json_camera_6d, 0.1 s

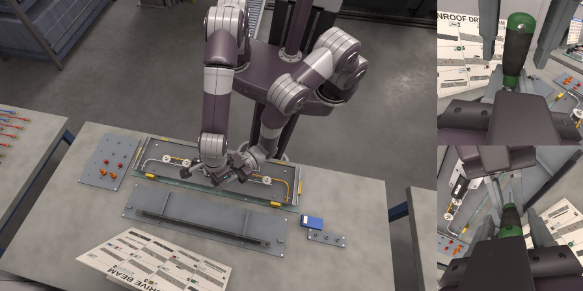R -9 108 807, 2 50 87, 58 70 -42, 58. L -8 131 844, -81 53 -24, -58 -69 42, 25. Base. Camera 1015, -2 -50 -87
{"right": {"position": [-0.009, 0.108, 0.807], "rotation": [0.811, -0.516, 0.274, 0.584, 0.697, -0.416], "gripper": 0.058}, "left": {"position": [-0.008, 0.131, 0.844], "rotation": [-0.057, -0.486, -0.872, -0.584, -0.692, 0.424], "gripper": 0.025}, "base": [0.000, 0.000, 0.000]}

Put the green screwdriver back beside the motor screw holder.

{"right": {"position": [-0.009, 0.094, 0.781], "rotation": [0.811, -0.517, 0.273, 0.584, 0.697, -0.416], "gripper": 0.058}, "left": {"position": [-0.008, 0.130, 0.844], "rotation": [-0.057, -0.486, -0.872, -0.585, -0.692, 0.424], "gripper": 0.016}, "base": [0.000, 0.000, 0.000]}
